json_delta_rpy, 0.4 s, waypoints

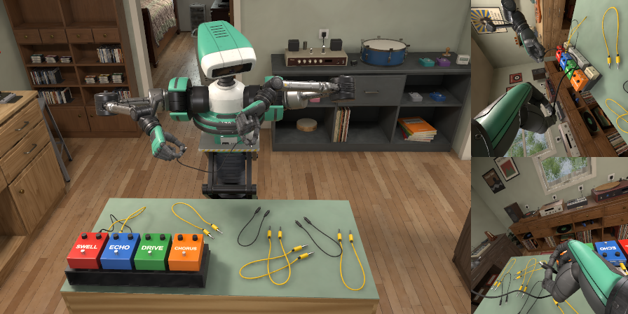R 510 -113 325, 8 83 -55, 99 -11 -2, 0, tips 19 36 106, 19 56 107, 6 45 63, -10 43 56, -22 42 51. L 499 108 370, 80 14 -58, -16 99 1, 0, tips 15 -36 124, 16 -56 125, 7 -45 63, -10 -42 56, -22 -42 51. Base. Camera 1598 130 992, -85 -5 -53, -5 100 -3

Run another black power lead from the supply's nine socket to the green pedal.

{"right": {"position": {"x": 11.8, "y": -62.8, "z": -31.7}, "rotation": {"roll": -14.9, "pitch": 6.1, "yaw": -18.3}, "thumb": {"thumb_x": 0.8, "thumb_y": 6.6, "thumb_z": -3.4}, "index": {"index_x": 0.4, "index_y": -6.4, "index_z": -3.5}, "middle": {"middle_x": 0.0, "middle_y": 0.0, "middle_z": -0.1}, "ring": {"ring_x": -0.1, "ring_y": 0.2, "ring_z": -0.1}, "little": {"little_x": 0.4, "little_y": 0.0, "little_z": -0.1}}, "left": {"position": {"x": 12.7, "y": -82.3, "z": -78.2}, "rotation": {"roll": -0.6, "pitch": 0.8, "yaw": -2.7}, "thumb": {"thumb_x": 1.7, "thumb_y": -13.2, "thumb_z": -4.4}, "index": {"index_x": 1.9, "index_y": 12.5, "index_z": -5.2}, "middle": {"middle_x": -0.1, "middle_y": -0.1, "middle_z": 0.5}, "ring": {"ring_x": -0.3, "ring_y": 0.2, "ring_z": 0.3}, "little": {"little_x": 0.4, "little_y": 0.0, "little_z": -0.1}}, "base": {"forward": 0.0, "left": -0.1, "turn_left": 0.0}}
